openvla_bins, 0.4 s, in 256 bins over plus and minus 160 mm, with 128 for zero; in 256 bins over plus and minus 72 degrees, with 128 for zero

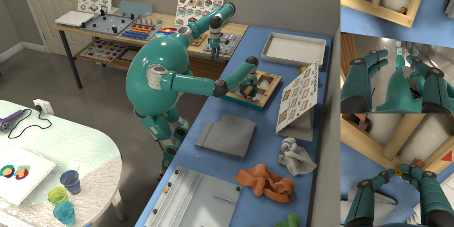R 479 -108 1805, 8 76 64, 99 -13 4, 12, tips 0 -14 144, 12 13 146, -12 16 146. L 272 -341 1810, 7 74 67, -34 65 -68, 40, tips 0 29 146, 12 -28 147, -12 -28 147. Base. Camera 2027, -7 -74 -67

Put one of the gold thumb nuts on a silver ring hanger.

128 132 129 127 128 128 0 128 128 128 128 128 128 128 128 128 128 128 128 128 128 128 82 128 128 128 128 128 128 128 128 128 128 128 128
